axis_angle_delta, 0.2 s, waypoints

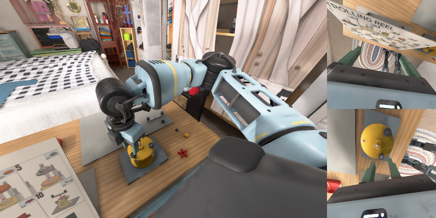R 420 -94 155, 1 0 -100, -94 -35 -1, 35. L 436 283 338, 0 0 -100, 0 -100 0, 110. Base. Head -38 39. Camera 183 -53 499, 61 -48 -63, -62 -79 0

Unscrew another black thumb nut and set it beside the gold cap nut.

right position: 0.0 -0.1 0.0; rotation: 0.05 -0.12 0.99 0.6; gripper: 3.1
left position: 0.0 0.0 0.0; rotation: 0.99 0.11 -0.09 0.1
base: -0.1 0.0 0.0
head: 0.6 0.0
